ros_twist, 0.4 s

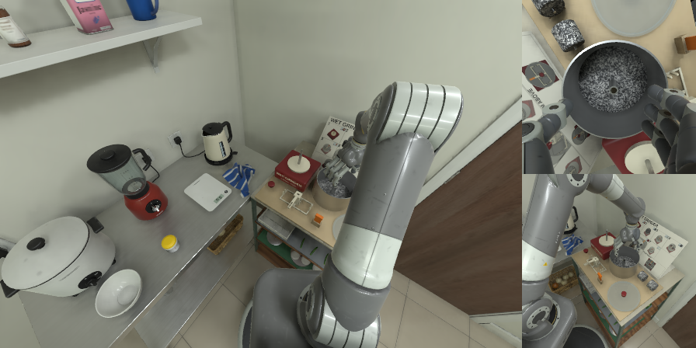R 601 -187 1078, 0 0 -100, -45 89 0, 107, tips 0 -66 176, 30 64 178, 0 64 178, -30 64 178. Base. Camera 17 161 1745, 64 4 -76, 6 -100 0

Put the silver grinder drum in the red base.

twist: {linear: {x: 0.002, y: 0.000, z: -0.153}, angular: {x: 0.00, y: 0.00, z: 0.00}}
gripper: {position: 0.108}
thumb: {thumb_x: 0.000, thumb_y: 0.000, thumb_z: 0.000}
index: {index_x: 0.000, index_y: 0.000, index_z: 0.000}
middle: {middle_x: 0.000, middle_y: 0.000, middle_z: 0.000}
ring: {ring_x: 0.000, ring_y: 0.000, ring_z: 0.000}
cmd_vel: {linear: {x: 0.000, y: 0.000}, angular: {z: 0.000}}
